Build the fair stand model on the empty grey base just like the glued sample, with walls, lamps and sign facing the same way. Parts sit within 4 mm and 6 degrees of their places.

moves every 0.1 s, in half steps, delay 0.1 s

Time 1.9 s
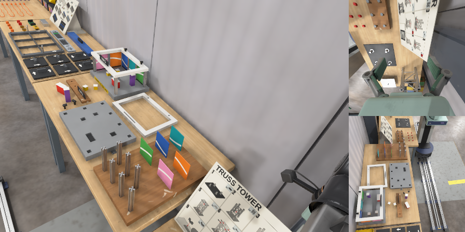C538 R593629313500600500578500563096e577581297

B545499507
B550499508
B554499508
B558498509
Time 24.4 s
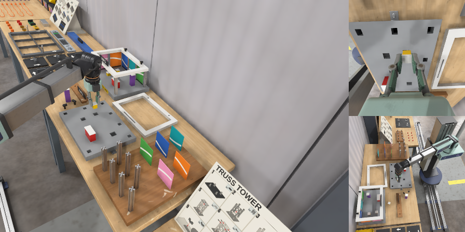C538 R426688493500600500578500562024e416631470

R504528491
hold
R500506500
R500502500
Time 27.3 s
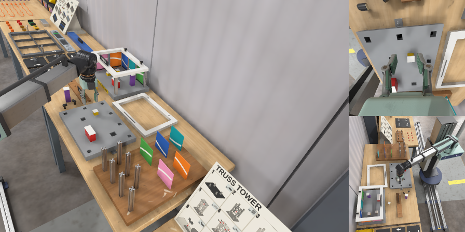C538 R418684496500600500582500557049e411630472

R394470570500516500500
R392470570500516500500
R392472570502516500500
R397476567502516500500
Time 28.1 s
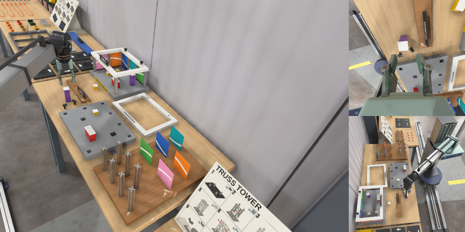C538 R382678519500600500591500542049e379623495

R487536509
R495524503
hold
hold
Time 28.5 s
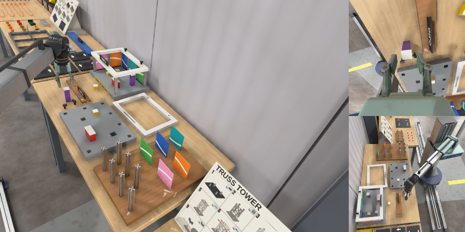C538 R381682520500600500591500541049e377627496

hold
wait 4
R500518500500490500500
R500534500500480500500
R500546500500480500500
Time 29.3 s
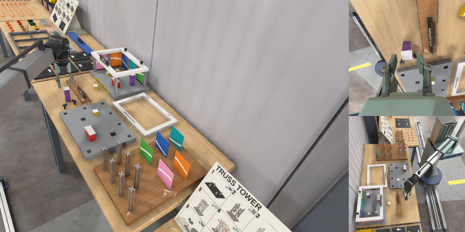C538 R381684520500600500590500544049e377628495

R500544500
R500534498
R500520500
R500510500
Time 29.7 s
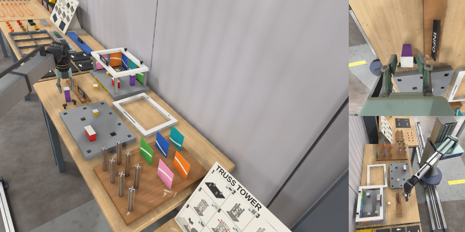C538 R381691520500600500586500550049e377635495

hold
hold
R500500500500500500470
hold
hold
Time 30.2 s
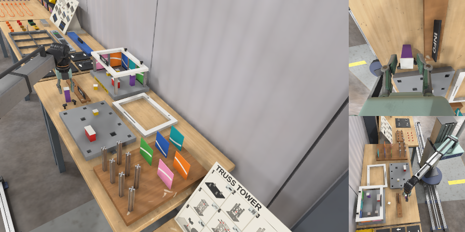C538 R381692520500600500586500550049e377636495

hold
hold
hold
R500496500
R500490500
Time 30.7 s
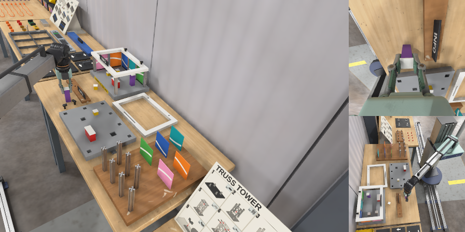C538 R381692520500600500586500550027e377636495

R500482500
R500472500
R500468500
R500468500
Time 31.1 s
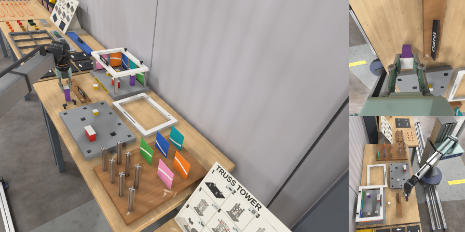C538 R381689520500600500586500550027e377634495

R500476500
hold
hold
hold
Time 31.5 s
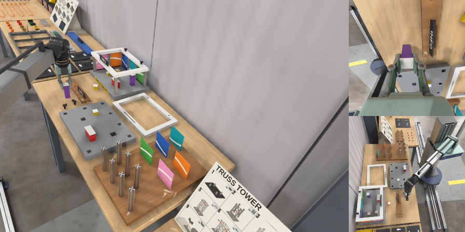C538 R381685520500600500586500550027e377629495

R513478489
R529458474
R557454452500498500500
R579468433500496500500
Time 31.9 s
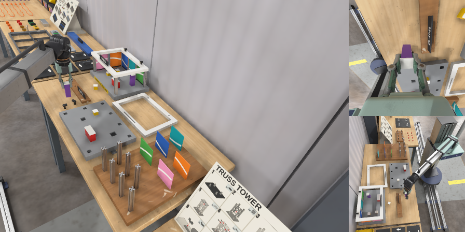C538 R384680518500600500586500550027e379627494

R594482420500494500500
R599488415500494500500
R600488414500494500500
R602490414500494500500
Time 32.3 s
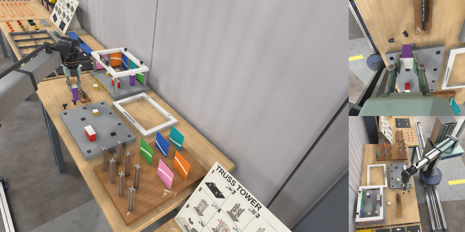C538 R402677502500600500585500553027e396623478

R602490414
R602492412498494500500
R602496412
R602498414499494498500
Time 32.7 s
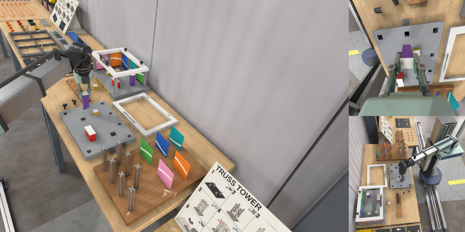C538 R417675489499600500583500556027e407622468

R602498414500494498500
R602498414500494498500
R602498414500494500500
R602500414
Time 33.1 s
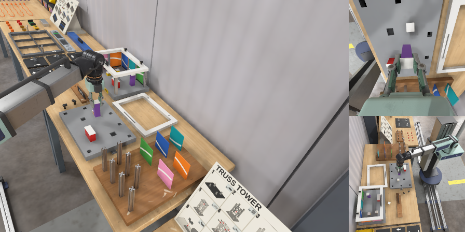C538 R437675472500600501581500559027e426621450

R599502417498496500500
R594508422498496500500
R573524440500496500500
R547538458
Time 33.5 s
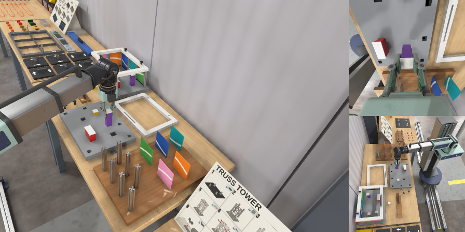C538 R452676460499600500579500561027e437622441

R524540479500498498500
R510530492
R502516499
hold
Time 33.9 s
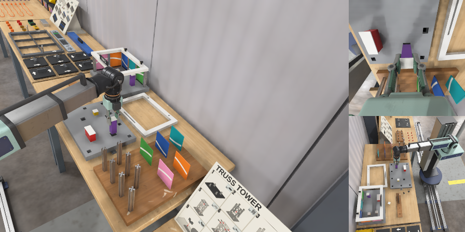C538 R457682456500600500579500562027e442627436

hold
R500500500
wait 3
R500504498
R500510498
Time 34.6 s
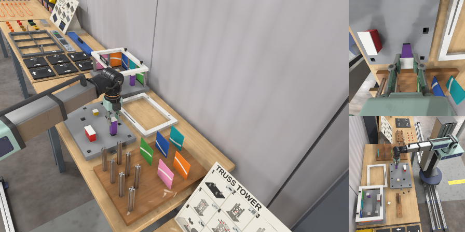C538 R457682456500600500579500562027e442628436

R500514498
R500516500
R500514500
R500514500
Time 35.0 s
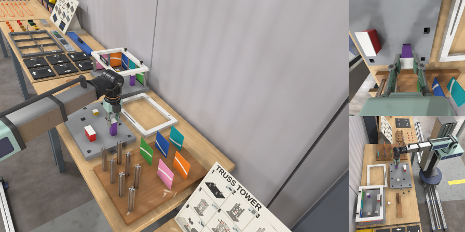C538 R457685456500600500579500562027e442630436

hold
hold
hold
R500502500498500500522
hold
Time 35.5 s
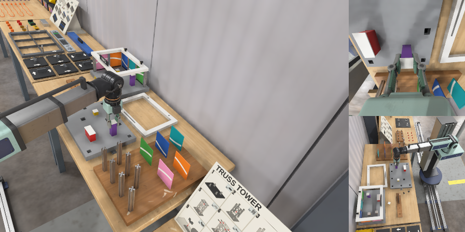C538 R457686456500600501579499562027e442631436

hold
hold
R500494500
R500464500
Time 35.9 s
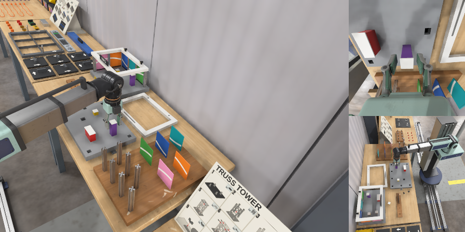C538 R457686456500600500579500562049e442631436

R499434506500500500496
R490420522500504500500
R478430546500506500500
R465454576500510502500
